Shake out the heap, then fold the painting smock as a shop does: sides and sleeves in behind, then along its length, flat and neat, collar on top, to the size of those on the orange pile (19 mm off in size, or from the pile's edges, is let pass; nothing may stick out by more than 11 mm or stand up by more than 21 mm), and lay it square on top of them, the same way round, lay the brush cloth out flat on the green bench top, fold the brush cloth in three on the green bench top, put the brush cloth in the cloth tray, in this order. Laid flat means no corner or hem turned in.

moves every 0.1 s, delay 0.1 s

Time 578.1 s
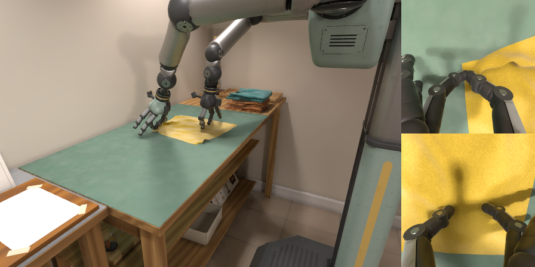C521 R505592519488599507549500587042t500469645i523603629m500529646r477602629e560474550 L449590506469592525575507566000t500504644i523415642m500496648r477417643e493483428

L495492503
L495492504i500503501r500501500
L495492504r500502501
L495491503i500502501
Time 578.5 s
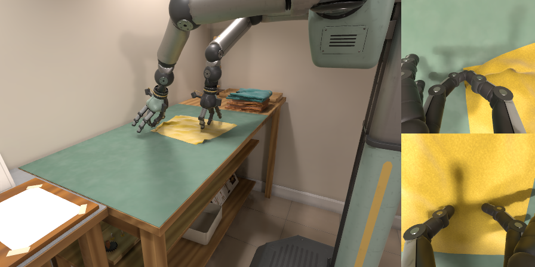C521 R505592519488599507549500587042t500469645i523603629m500529646r477602629e560474550 L446588508469592525575507566000t500504644i523420644m500496648r477420644e494482430

L496493501t500502501i500494497m500500499r500494497
L498496500i500487492r500486492
Li500484490r500483489
Lt500492497i500487491m500514493r500487491
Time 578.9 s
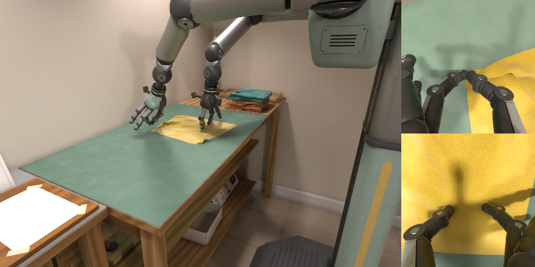C521 R505592519488599507549500587042t500469645i523603629m500529646r477602629e560474550 L445586508469592525575507566000t500506645i523413640m500493648r477413640e494481431

Lt500486493i500495497m500523487r500495497
Rm500501501 Li500501501m500523487r500502501
Lt500490495i500504503m500518491r500504503
Lt500488494i500504503m500522488r500504503
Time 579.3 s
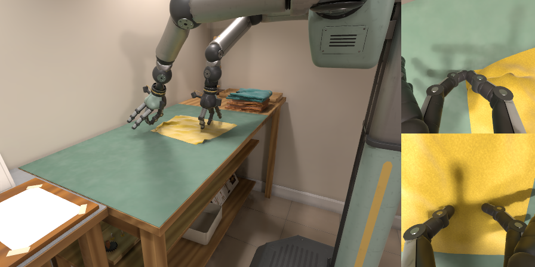C521 R505592519488599507549500587042t500469645i523603629m500529647r477602629e560474550 L445586508469592525575507566000t500504644i523405636m500494647r477406636e494481431

Li500503502r500502502
L501499500i500502502r500502502
Li500502501r500502501
Lr500500499
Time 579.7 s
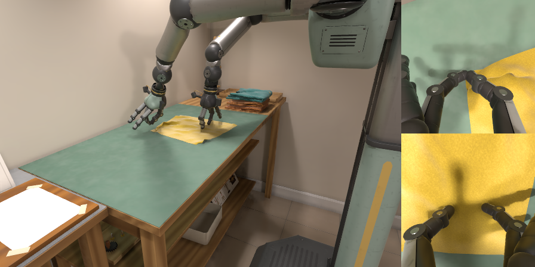C521 R505592519488599507549500587042t500469645i523603629m500529647r477602629e560474550 L445586508469592525575507566000t500504644i523408638m500494647r477408638e494481431

Li500499499r500499499
Li500500499r500501500
Li500501500r500501501
Rm500501500 Li500501501
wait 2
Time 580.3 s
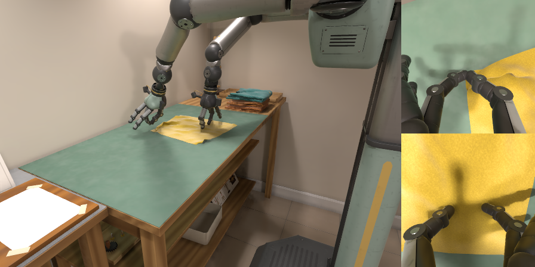C521 R505592519488599507549500587042t500469645i523603629m500529647r477602629e560474550 L445586508469592525575507566000t500504644i523410638m500494647r477410639e494481431

hold
hold
hold
hold
hold
hold
hold
hold
hold
hold
hold
hold
hold
hold
hold
Rm500501501
hold
hold
hold
hold
hold
hold
hold
Rm500501500
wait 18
Rm500501501
hold
hold
hold
hold
hold
hold
hold
Rm500501500
hold
hold
hold
hold
hold
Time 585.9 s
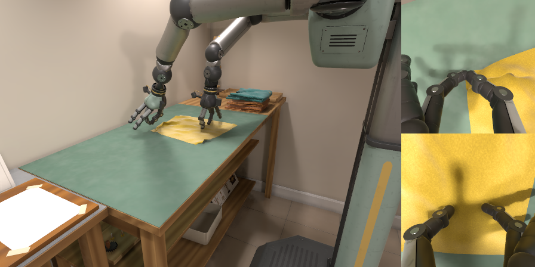C521 R505592519488599507549500587042t500469645i523603629m500529647r477602629e560474550 L445586508469592525575507566000t500504644i523410639m500494647r477410639e494481431

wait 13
Rm500501501
hold
hold
hold
L504497501500496498500t500489494m500521489
L507495502500491497500t500498497i500496497m500510493r500496497
L509495503501489497500t500512500i500490493m500493498r500490493
Rm500501500 L509495503501488496500t500519500i500488491m500483499r500488491
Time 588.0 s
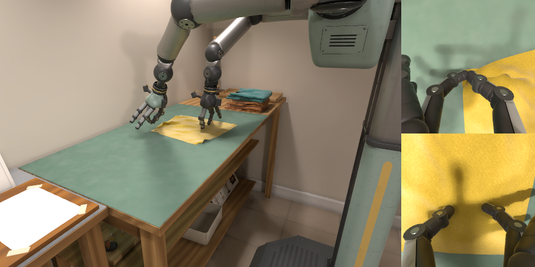C521 R505592519488599507549500587042t500469645i523603629m500529647r477602629e560474550 L446584509470593523569505572000t500506644i523409638m500494647r477408638e495481432

L508494503501488496500t500518501
L508494502500489497500
L507497502499489498500i500498498
L505500503498488499500r500499499
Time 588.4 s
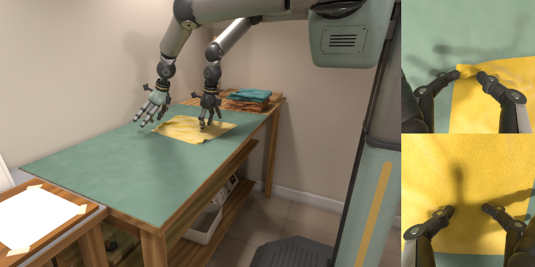C521 R505592519488599507549500587042t500469645i523603629m500529647r477602629e560474550 L450583511471594518555501583027t500523645i523398630m500479646r477398630e496481435

L504502504497489500500
L503502504496489500500i500498498
L503501503497488500500
L504501502497489500500
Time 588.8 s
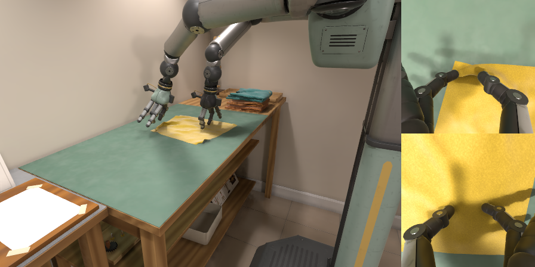C521 R505592519488599507549500587042t500469645i523603629m500529646r477602629e560474550 L451584512469595509539504592029t500525645i523399631m500477646r477399630e501484443

L503501500498494500500
hold
hold
Rm500502501
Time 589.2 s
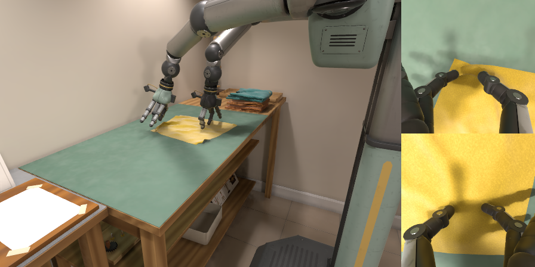C521 R505592519487599507549500587042t500469645i523603629m500529646r477602629e560474550 L451584513469595504532506595029t500525645i523399631m500477646r477399630e506487449

hold
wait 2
L502498498
hold
hold
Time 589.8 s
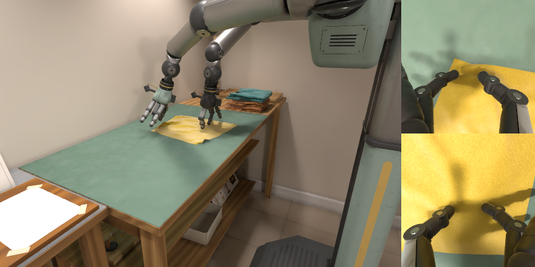C521 R505592519488599507549500587042t500469645i523603629m500529647r477602629e560474550 L451584513469595505532506594029t500525645i523399631m500477646r477399630e506486449

hold
L501503499
L502506499
L503508499
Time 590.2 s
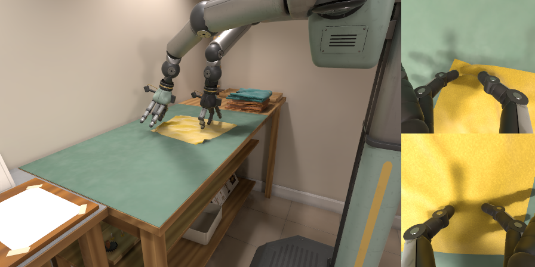C521 R505592519488599507549500587042t500469645i523603629m500529647r477602629e560474550 L451585513469595505532506594029t500525645i523399631m500477646r477399630e506487450

L502508498
L502508498
L501508498
L502508498
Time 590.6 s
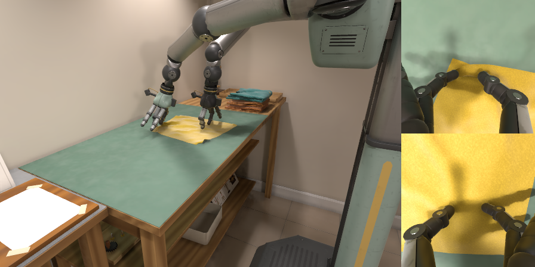C521 R505592519488599507549500587042t500469645i523603629m500529647r477602629e560474550 L452589513469595505532506594029t500525645i523399631m500477646r477399630e508490451

L502507499
L502503499
L502500498
Rm500502500
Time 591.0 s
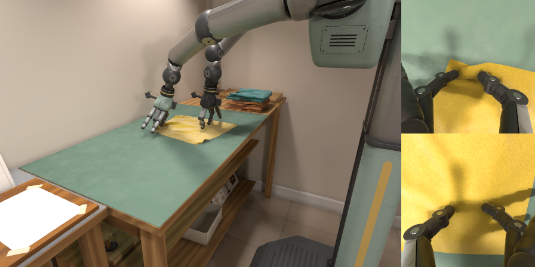C521 R505592519487599507549500587042t500469645i523603629m500529647r477602629e560474550 L452592513469595505532506594029t500524645i523399631m500477646r477399630e510492452

hold
Lt500499500i500498498m500501500
Lt500496500m500504500
hold
Lt500496500m500504500
Lt500496500m500504500
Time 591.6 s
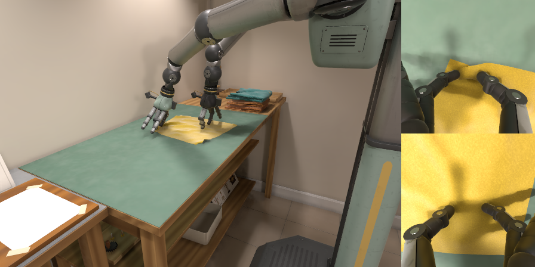C521 R505592519487599507549500587042t500469645i523603629m500529646r477602629e560474550 L452592513469595505532506594024t500522645i523400632m500480646r477399630e510492452

Rm500502501 Lt500496500m500504500
Lt500496500m500504500
Lt500496500m500504500
Lt500496500m500504500
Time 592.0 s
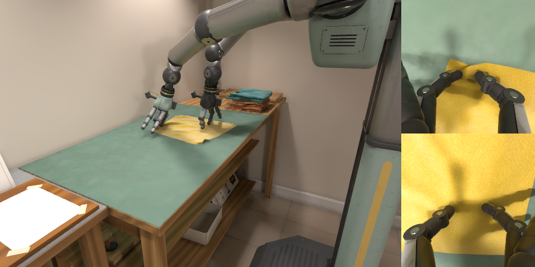C521 R505592519487599507549500587042t500469645i523603629m500529646r477602629e560474550 L452592513469595505532506594018t500519645i523400632m500484646r477399630e510492452

Lt500496500m500504500
Lt500496500m500504500
Lt500496500m500505500
Lt500496500m500505500
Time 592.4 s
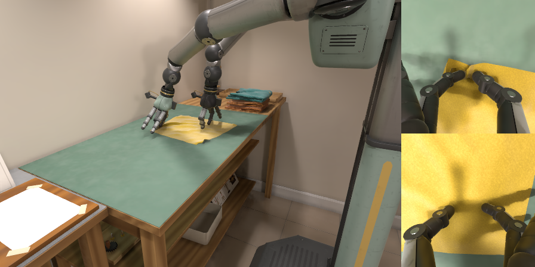C521 R505592519487599507549500587042t500469645i523603629m500529647r477602629e560474550 L452592513469595505532506594009t500515645i523400632m500488646r477399630e510492452

Lt500496500m500505500
Lt500496500m500505500
Lt500495500m500505500
Lt500495500m500506500
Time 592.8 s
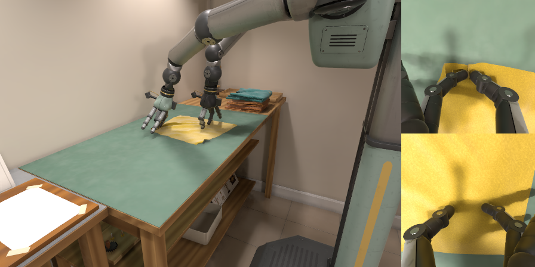C521 R505592519487599507549500587042t500469645i523603629m500529647r477602629e560474550 L452592513469595505532506594001t500512645i523400632m500493648r477399630e510492452

Lt500494500m500507499
Lt500494497m500511495r500499499
Lt500482491i500500499m500528484r500501501
Lt500472483i500503502m500541470r500504504
Lt500469481i500506505m500545465r500507506
Li500505504r500508506
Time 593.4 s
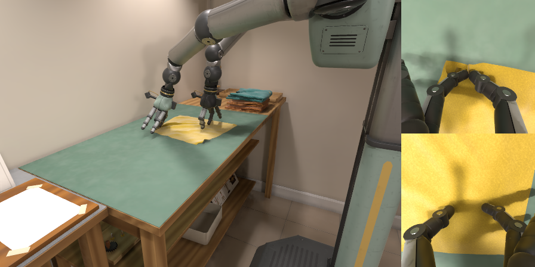C521 R505592519488599507549500587042t500469645i523603629m500529647r477602629e560474550 L452592513469595505532506594000t500510645i523403634m500494648r477400632e510492452

L501499499i500504503
L499497500502501501500i500503502m500544465r500506504
L498494501504501502500i500503502r500506504
L496492500504501503500r500507504
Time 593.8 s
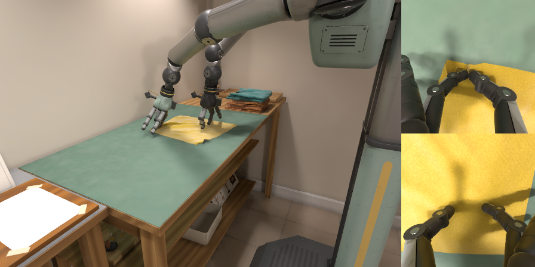C521 R505592519488599507549500587042t500469645i523603629m500529647r477602629e560474550 L451591513469595505532506594000t500510645i523408638m500494648r477408638e509492451

L496492500504501502500i500502501
L496493501504502502500r500504502
L498494501503501502500i500502501r500504502
L500496500502500501500i500503502r500505502
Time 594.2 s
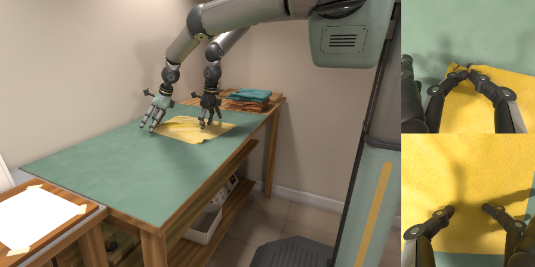C521 R505592519488599507549500587043t500469645i523603629m500529647r477602629e560474550 L449589514465593512535501594000t500510645i523412641m500494648r477415642e503489445

Li500504502
L501499499r500504502
hold
L500499499500501500500i500503501r500502501
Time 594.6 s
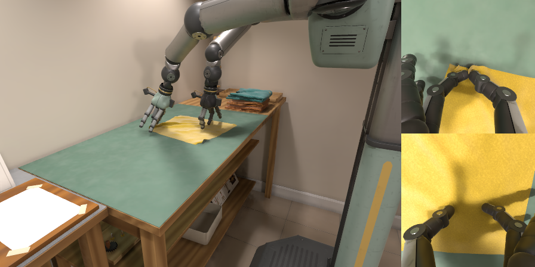C521 R505592519488599507549500587042t500469645i523603629m500529647r477602629e560474550 L449588515464592514535499594000t500510645i523416643m500494648r477421644e502488444

L497498500500502502500i500503501
L495498502501502503500i500503501
L494498503501502503500i500504502
L494498502501502503500i500503501
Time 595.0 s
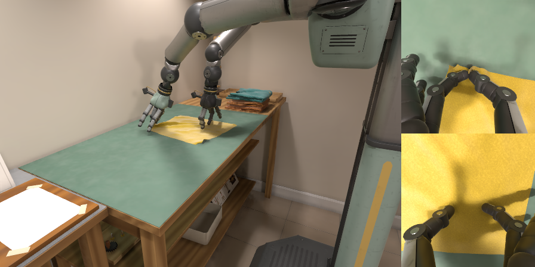C521 R505592519488599507549500587043t500469645i523603629m500529647r477602629e560474550 L446587516462591515537500593000t500510645i523420644m500494648r477423645e502488444

Rm500501500 L494497502501502503500
L494498502501502503500
L495500501501502503500
L496501501501502503500
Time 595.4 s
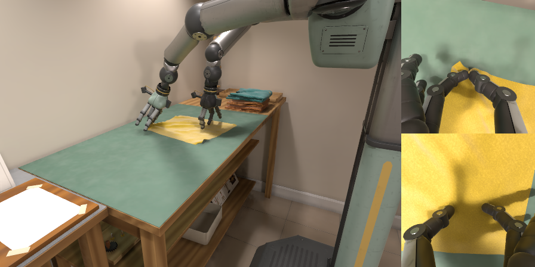C521 R505592519488599507549500587042t500469645i523603629m500529646r477602629e560474550 L443587517459590517540500592000t500510645i523423645m500494648r477423645e503489445

Rm500501501 L495501501501502504500
L495501500
L496501501501501503500
L497501501501501503500
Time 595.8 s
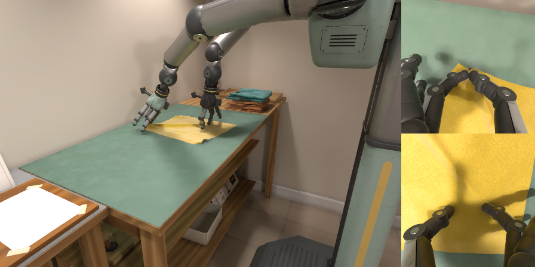C521 R505592519488599507549500587042t500469645i523603629m500529647r477602629e560474550 L441588518456587519542501591000t500510645i523423645m500494648r477423645e503490445

hold
hold
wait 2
R500497499t500502500m500497500 Lt500472483i500498499m500541469r500498499
R500494499m500496499 Lt500487492i500490495m500522485r500489494
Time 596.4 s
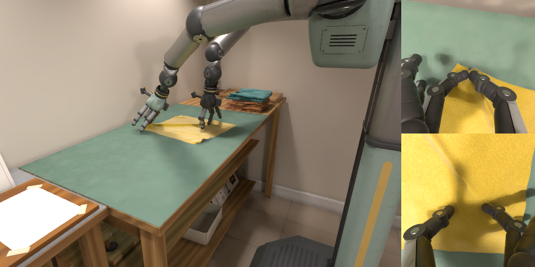C521 R505592519488599507549500587042t500469645i523603629m500529647r477602629e560474550 L440589518454586520543501590000t500510645i523423645m500494648r477423645e503491445

R500491499t500510498i500496503m500483495r500496503 Lt500508498i500482490m500494497r500482490
R501490499t500519495i500494505m500472490r500494505 Lt500517500i500482489m500481499r500479486
R501491499t500501500i500501499m500501501r500501499 Lt500519501i500487491m500479500
R501492499t500496502 Lt500514501i500490492m500483501r500491492
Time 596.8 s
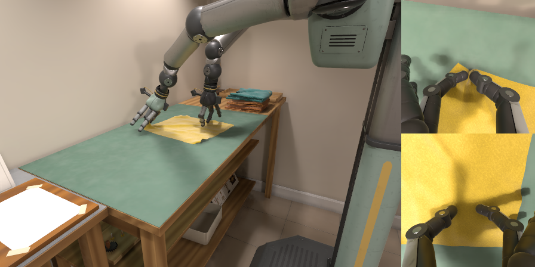C521 R505589519487599507549500587020t500477643i523600631m500514643r477599632e561472551 L440589518454586520542501591006t500514644i523408637m500490645r477407637e503491445

R501491499i500504497 Lt500506500m500493500r500495496
R501491500 Lm500499500
R500491500
R500492499
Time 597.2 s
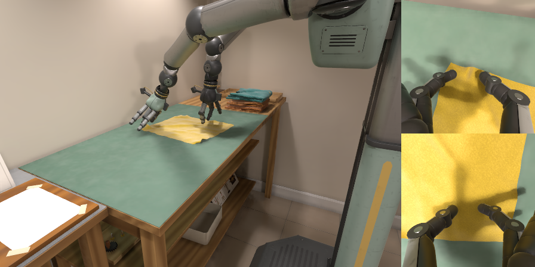C521 R505586519487599507549500587032t500474645i523603629m500523646r477602629e561470551 L440589518454586520542501591035t500527645i523398630m500474646r477397629e503491445

R501492499m500501500
R501492499
R501494499
hold
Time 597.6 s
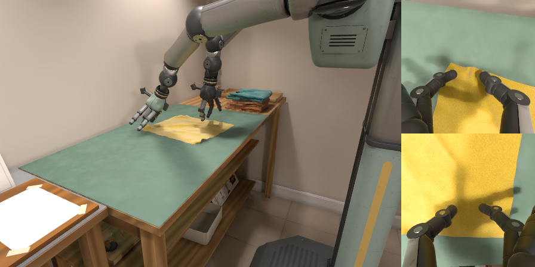C521 R505583519487599507549500587034t500473645i523603629m500525646r477602629e562468552 L440589518454586520542501591034t500527645i523398629m500475646r477397629e503491445

hold
hold
R496491507 L502491498
R492483515 L503483496
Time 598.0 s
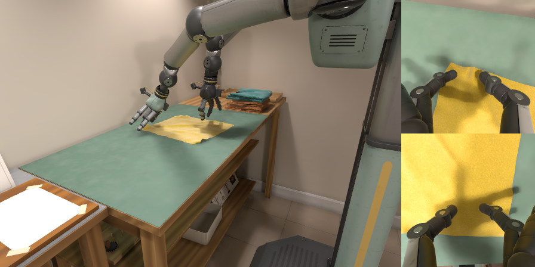C521 R505582519488599506549500587034t500473645i523603629m500525646r477602629e562468552 L440588518454586520543502591034t500527645i523398629m500475646r477397629e503491445

R492479519 L504480495
R492479519 L505480494
R490478520501500502500 L508476491499501497500
R488477523501500505500 L513471487499502495500
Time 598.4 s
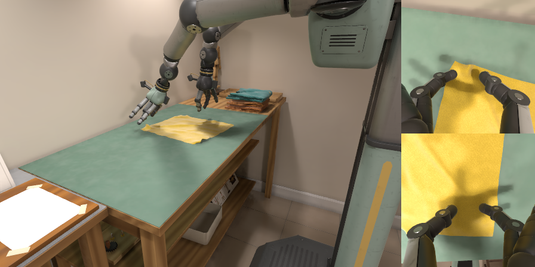C521 R500573528487599507549500587034t500473645i523603629m500525646r477602629e564463554 L441580517454587520543501590034t500527645i523398629m500475646r477397629e499484440

R488477523501500506500 L514468485500502494500
R487477524502500506500 L513467485499502493500
R487477523502500506500 L513467485499502493500
R486477523501500506500 L513468485499502493500
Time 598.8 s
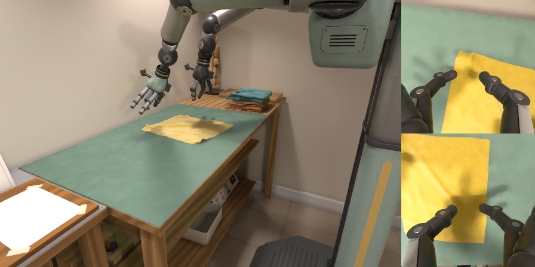C521 R494563538478597509548503587034t500473645i523603629m500525646r477602629e569457558 L447566511463591521546498589034t500527645i523398629m500475646r477397629e494473431

R486478523501500506500 L513469484499502493500
R487479523501500505500 L513470485499502494500
R493487513501500503500 L508481490499502496500
R498495504 L503493496
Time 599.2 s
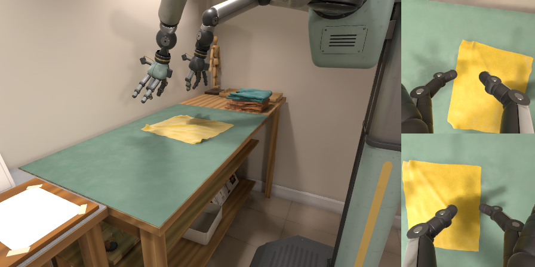C521 R489555548472595510548505588034t500473645i523603629m500525646r477602629e573453561 L452555505471593521548495588034t500527645i523398629m500475646r477397629e491463422

hold
hold
hold
hold
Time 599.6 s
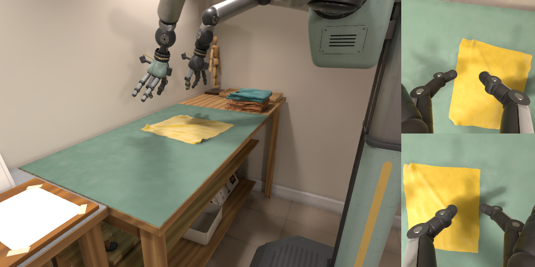C521 R488554549471595510548505588034t500473645i523603629m500525646r477602629e574453562 L452553504473594521548495587034t500527645i523398629m500475646r477397629e491462421

L496514506500499503500
L489530513500498506500
L487537515500498507500
L487536515500498508500
